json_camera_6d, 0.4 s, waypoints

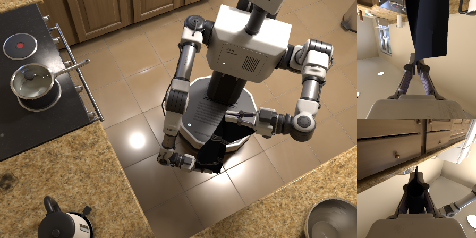R 147 239 1590, 96 28 -10, 29 -86 42, 2. L 163 -9 1075, -95 -16 27, -26 87 -42, 2. Camera 2317, 8 -42 -91
{"right": {"position": [0.147, 0.239, 1.590], "rotation": [-0.027, 0.433, 0.901, 0.294, -0.858, 0.421], "gripper": 0.002}, "left": {"position": [0.163, -0.009, 1.075], "rotation": [0.170, 0.473, 0.864, -0.265, 0.867, -0.422], "gripper": 0.002}}

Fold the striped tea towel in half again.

{"right": {"position": [0.144, 0.242, 1.560], "rotation": [-0.109, 0.649, 0.753, 0.264, -0.711, 0.651], "gripper": 0.000}, "left": {"position": [0.171, -0.009, 1.098], "rotation": [0.169, 0.479, 0.861, -0.264, 0.864, -0.429], "gripper": 0.000}}
